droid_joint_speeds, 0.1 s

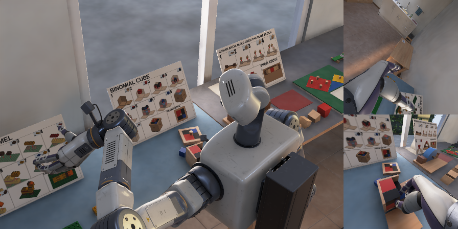R joints -21 12 -6 125 -22 -69 86, 420 -276 812, 41 21 -89, 47 -88 1, 5, tips 15 32 124, 15 62 126, 6 43 74, -10 41 66, -22 39 59. L joints 27 120 9 137 -105 94 3, 403 438 1355, 93 16 -34, 28 -89 35, 96, tips 15 12 123, 21 -106 124, 4 -106 125, -13 -107 122, -28 -104 102. Torso joints 745. Base. Camera -484 860 2225, 54 -55 -63, -71 -71 1

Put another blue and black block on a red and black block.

[0.00, 0.01, -0.01, 0.00, 0.00, 0.00, 0.02, 0.95, 0.000, 0.000, 0.000, 0.000, 0.000, 0.000, 0.000, 0.000, 0.000, 0.000, 0.000, 0.000, 0.000, 0.000, 0.000, 0.00, 0.00, -0.01, 0.00, -0.01, 0.00, 0.00, 0.00, 0.000, 0.000, 0.000, 0.000, 0.000, 0.000, 0.000, 0.000, 0.000, 0.000, 0.000, 0.000, 0.000, 0.000, 0.000, 0.001, 0.000, 0.000, 0.00]
